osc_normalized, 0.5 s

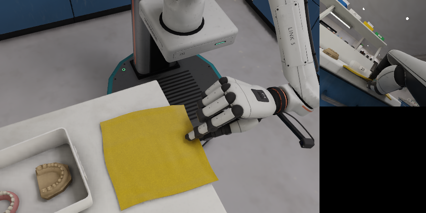R 591 -237 14, -8 -86 -51, -6 -51 86, 0, tips 21 53 178, 23 73 178, 9 62 93, -14 58 82, -30 58 75. Camera 843 -456 600, -50 25 -83, 39 92 4

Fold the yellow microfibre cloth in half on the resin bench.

[-0.006, -0.052, 0.079, 0.460, -0.038, 0.008, 1.00, 0.000, 0.000, 0.000, 0.000, 0.000, 0.000, 0.000, 0.014, -0.012, 0.002, 0.018, -0.009, -0.001, 0.002, -0.007]
